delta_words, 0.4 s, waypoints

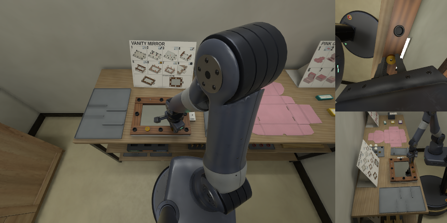R 34 654 300, 0 100 0, -53 0 85, 25. Base. Camera 1515, 0 85 53, 100 0 0

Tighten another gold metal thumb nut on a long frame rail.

R up 1 cw 55 close 8 B500500500
